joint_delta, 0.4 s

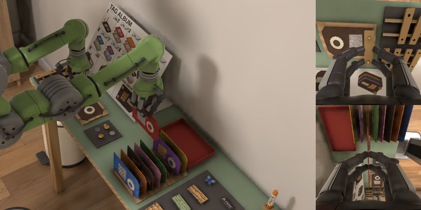R joints -7 8 67 28 133 129 -43, 579 -136 197, 0 0 -100, -100 -7 0, 0, tips 18 -6 146, 18 6 146, -18 6 146, -18 -6 146. L joints 4 5 17 80 45 -127 -44, 502 224 61, 1 0 -100, -8 100 0, 15, tips 18 16 146, 18 -15 146, -18 -15 146, -18 15 146. Torso joints 793. Base. Camera -11 -1001 1239, 43 58 -70, 84 -53 8

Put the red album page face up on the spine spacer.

Rt500511494i500483490m500482491r500517491 L500504488492485524485486t500488495i500518492m500518492r500482492 B500500500
